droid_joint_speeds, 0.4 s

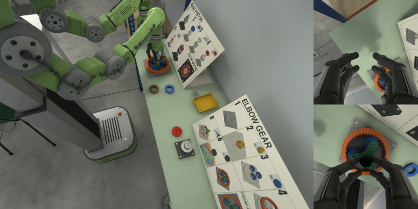R joints -35 13 42 49 132 131 -129, 494 89 77, 0 0 -100, 43 -90 0, 26, tips 19 -21 147, 18 21 147, -18 17 147, -18 -18 147. L joints 10 -5 45 76 113 157 -112, 488 271 97, 0 0 -100, 82 -57 0, 32, tips 18 24 147, 18 -24 147, -18 -24 147, -18 23 147. Torso joints 755. Base. Camera 288 -534 727, 16 44 -88, 95 -32 1

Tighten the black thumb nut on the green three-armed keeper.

[-0.05, 0.21, -0.36, 0.21, -0.06, 0.09, 2.16, 0.94, 0.000, 0.038, -0.014, 0.000, -0.054, -0.022, 0.000, -0.049, -0.024, 0.000, 0.045, -0.020, 0.00, 0.00, 0.00, 0.00, 0.00, 0.00, 0.00, 0.75, 0.000, 0.000, 0.000, 0.000, 0.000, 0.000, 0.000, 0.000, 0.000, 0.000, 0.000, 0.000, 0.000, 0.000, 0.000, 0.000]
